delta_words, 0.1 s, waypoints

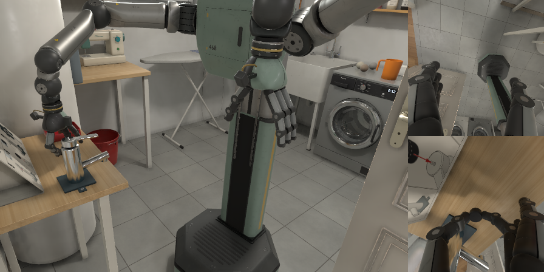R -483 506 872, 0 100 0, 20 0 98, 19, tips 0 -20 144, 23 84 143, 0 16 145, -23 82 143. L 125 241 556, 0 100 0, -73 0 69, 126, tips 0 76 145, 23 -74 147, 0 -74 147, -23 -74 147. Base. Camera 573, 2 44 90, 100 -5 0

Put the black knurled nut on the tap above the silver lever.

R right 12 up 89 near 16 ccw 26 close 14t500524489i500498501m500466481r500497501 L right 0 tipaway 0 B500500500
